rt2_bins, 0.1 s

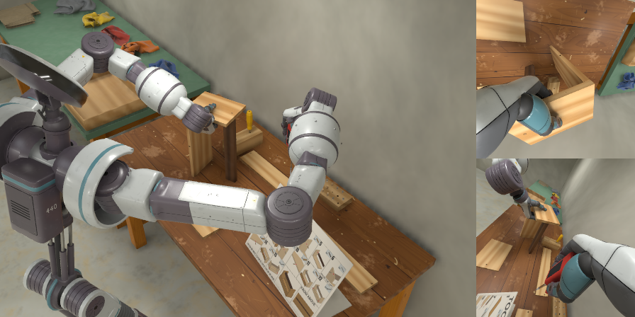R 623 -479 433, -1 0 -100, 64 77 -1, 35, tips 22 30 153, 28 86 154, 6 86 154. L 723 -87 371, 98 22 0, 0 0 100, 8, tips 23 -47 153, 31 -75 154, 7 -76 154. Base. Camera -608 -969 1500, 65 38 -66, 49 -87 -1

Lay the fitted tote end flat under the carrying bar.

0 128 128 128 128 128 128 212 128 128 128 128 128 128 128 128 128 128 128 128 128 128 128 255 128 128 128 128 128 128 128 128 128 128 128 128
